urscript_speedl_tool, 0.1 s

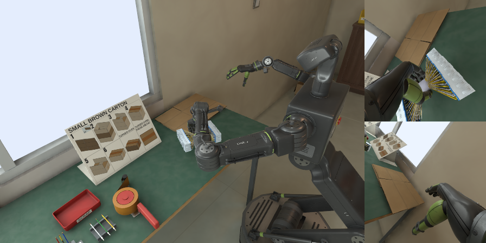R 298 774 1492, -48 88 3, -88 -48 6, 96, tips 15 -12 123, 21 106 124, 4 106 125, -13 107 122, -28 104 102. L 43 855 1061, 5 99 -16, 26 -17 -95, 28, tips 16 -25 124, 20 -68 125, 3 -68 125, -13 -67 121, -28 -78 109. Base. Camera 942, -4 58 81, 100 6 0

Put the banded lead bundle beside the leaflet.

speedl(in_tool([0.000, 0.000, 0.000, 0.00, 0.00, 0.00]), a=5) # right
rq_move(0) # right
set_thumb([0.000, 0.000, 0.000]) # right
set_index([0.000, 0.000, 0.000]) # right
set_middle([0.000, 0.000, 0.000]) # right
set_ring([0.000, 0.000, 0.000]) # right
set_little([0.000, 0.000, 0.000]) # right
speedl(in_tool([-0.234, 0.020, 0.014, -0.03, 0.09, -0.60]), a=5) # left
rq_move(220) # left
set_thumb([0.000, 0.000, 0.000]) # left
set_index([0.000, 0.000, 0.000]) # left
set_middle([0.000, 0.000, 0.000]) # left
set_ring([0.000, 0.000, 0.000]) # left
set_little([0.000, 0.000, 0.000]) # left
set_base([0.000, 0.000, 0.00])
